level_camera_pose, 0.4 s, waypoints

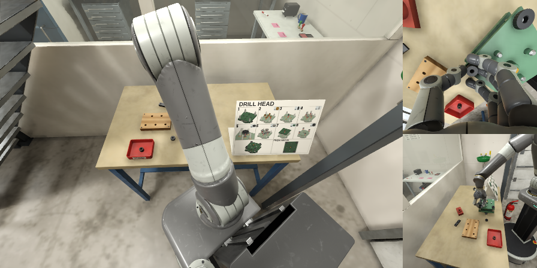R -83 672 598, 1 100 0, 65 0 -76, 21, tips 0 -18 174, 30 2 172, 0 26 178, -30 1 172. Base. Head -36 55. Camera 795, 0 82 57, 100 0 0
R479668399501600500565500424021t500500500i500500500m500500500r500500500 B500500500 E500500

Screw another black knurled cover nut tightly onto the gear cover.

R480668398500600500518500402006t500519492i500505502m500478494r500505502
